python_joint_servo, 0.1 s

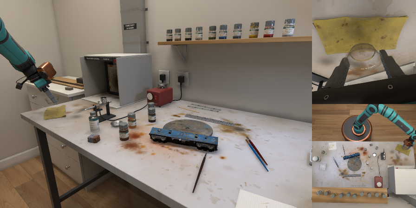R joints -16 20 90 -27 66 86, 854 134 75, 21 -37 -90, 86 51 0, 64. Camera -163 -304 332, 95 -9 -29, -11 -99 -2
arm.servo_j([-0.282, 0.341, 1.575, -0.469, 1.152, 1.501])
arm.gripper.move(0.064)

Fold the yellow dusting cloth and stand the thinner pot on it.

arm.servo_j([-0.280, 0.340, 1.578, -0.469, 1.149, 1.500])
arm.gripper.move(0.062)
